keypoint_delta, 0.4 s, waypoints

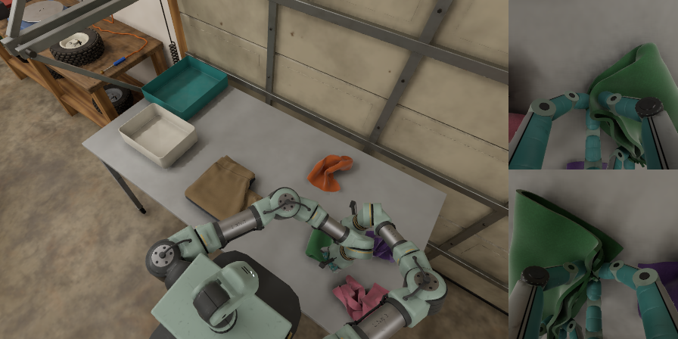R 349 1114 429, -18 98 7, 82 20 -55, 13, tips 0 -17 145, 10 8 143, -11 8 143. L 289 1113 330, -16 98 11, -82 -20 54, 10, tips 0 15 145, 10 -6 144, -11 -7 144. Base. Camera 1959, 0 83 56, 100 0 0

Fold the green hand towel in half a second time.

R500478502508501495487497509t500507498i497497498m504496498 L498478502504501494487497505t500494497i495503497m506504498 B500500500
